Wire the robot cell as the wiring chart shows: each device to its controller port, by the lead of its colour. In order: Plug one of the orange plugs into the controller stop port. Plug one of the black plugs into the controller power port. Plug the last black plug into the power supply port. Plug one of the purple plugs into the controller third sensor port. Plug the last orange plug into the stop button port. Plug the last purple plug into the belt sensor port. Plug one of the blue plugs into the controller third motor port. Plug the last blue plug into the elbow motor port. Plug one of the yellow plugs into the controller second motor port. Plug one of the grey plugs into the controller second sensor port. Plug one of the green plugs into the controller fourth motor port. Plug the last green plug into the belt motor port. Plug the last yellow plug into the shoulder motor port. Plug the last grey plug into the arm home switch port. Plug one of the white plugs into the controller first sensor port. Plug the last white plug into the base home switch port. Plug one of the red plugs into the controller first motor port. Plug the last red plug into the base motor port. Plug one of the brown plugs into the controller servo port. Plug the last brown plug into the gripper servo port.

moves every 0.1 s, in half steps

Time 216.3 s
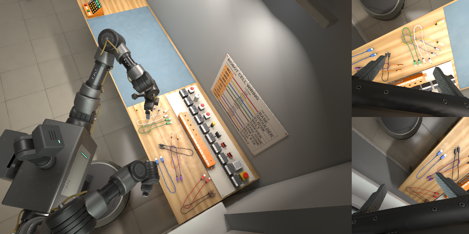C564 R496761286500600500517500598110e447667244 L493774392501600500517500599110e447685430

hold
R500496500 L500496500
R500490500e500490500 L500490500e500490500
R500478500e500478500 L500478500e500478500
R500468500e502466499 L499468498e502466499
R498458499e500458500 L498456499e500458500
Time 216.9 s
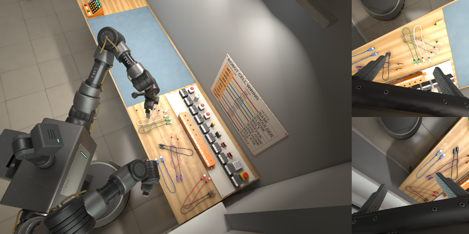C564 R497757286500600500517500598110e447663244 L493770392500600500517500599110e446682430

R498448499e498452499 L499446498e498450499
R499440498e494448500 L500440500e495448497
R500446500e496452501 L500446500e498450499
R500452500e498454501 L498452501e500454500
R500456500e502454499 L500456500e500454500
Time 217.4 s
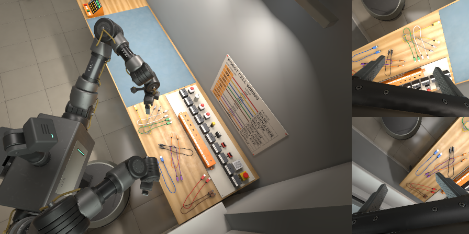C564 R496745286500600500517500598110e446652244 L493757392501600500517500598110e446670429

R500454500e500452500 L500454500e500454500
R500452500e500452500 L500452500e500452500
R500452500e500452500 L499454498e500454500
R500452500e500454500 L500452500e500452500
R500454500e500454500 L500454500e500454500
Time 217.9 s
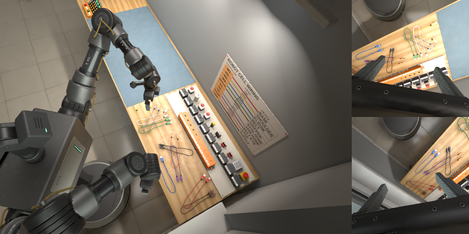C564 R496733286500600500517500598110e446640244 L493746392501600500517500598110e446659429

R500456500e502454499 L500456500e500456500
R500454500e500454500 L500456500e500454500
R499452498e500454500 L500452500e500454500
R499454498e500454500 L500454500e500454500
R499456498e502454499 L499454498e501454502
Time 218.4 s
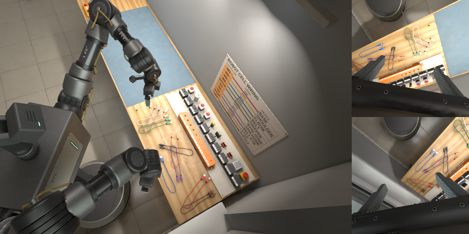C564 R496722286500600500517500598110e446629244 L493735392501600500517500598110e446648429

R500454500e500452500 L498454499e500452500
R500452500e500452500 L499452498e500452500
R500452500e500452500 L500452500e500454500
R498454501e500454500 L500452500e500454500
R498456501e500454500 L500456500e500456500
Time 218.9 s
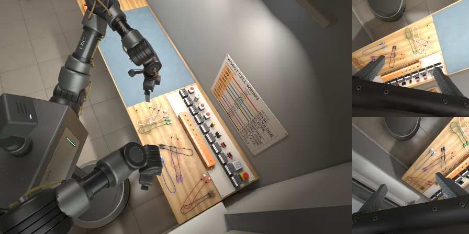C564 R496711286500600500517500598110e446618244 L493724392501600500517500599110e446637429

R500458500e502456499 L500458500e502456499
R500464500e504458501 L500464500e505458503
R499474498e506466500 L500472500e505468503
R499484498e504480499 Le502482501
Re500494500 L499494498
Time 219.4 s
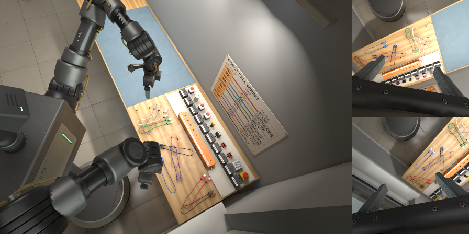C564 R496704286500600500517500598110e447609244 L493716392501600500517500599110e447628430

R500498500
hold
hold
hold
B500500502
B500500506
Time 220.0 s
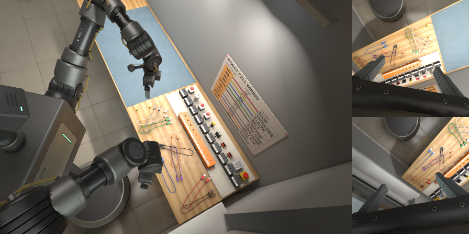C564 R496704286500600500517500599110e447609244 L493716392501600500517500599110e446628430

B500500512
B499500519
B499500526
R499498502 L497500503 B499500533
B499500538
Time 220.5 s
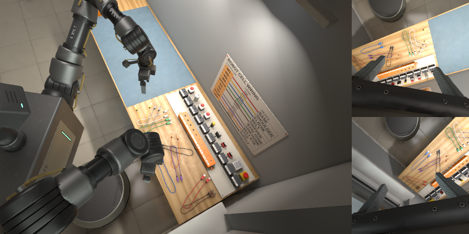C564 R497704295500600500510500600110e450609249 L485716399500600500510500600110e436628434

R499500502 L497500503 B499500544
B499500549
B499500554
B499500560
R498498501 B499500565
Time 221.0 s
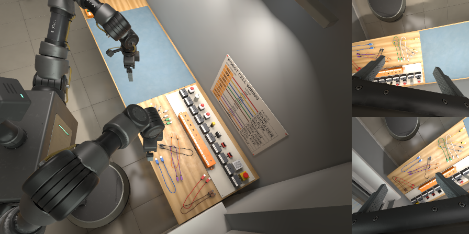C564 R495704316500600500491500600110e458610263 L465716417501600500491500600110e410628442

R499498502 B498500568
B498500572
B498500576
L498498499 B498500580
B498500583
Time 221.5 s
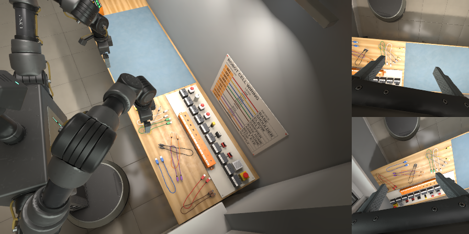C564 R486704345500600500466500594110e464610284 L430716434501600500465500594110e371628444

B498500586
L498500501 B498500587
B498500588
B498500589
B498500589
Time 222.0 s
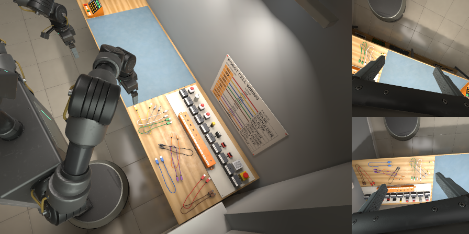C564 R466704375500600500438500579110e464610310 L385716443501600500438500578110e326628433

B498500590
B497500589
B497500588
B498500588
B498500585
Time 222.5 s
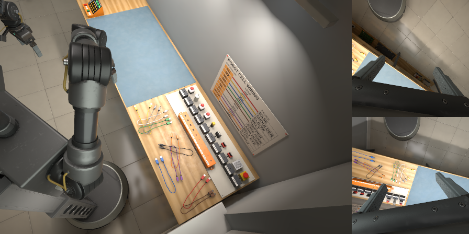C564 R437704397500600500417500555110e456610335 L339716436501600500416500555110e286628408

B498500583
B498500580
B498500577
B498500572
B498500568
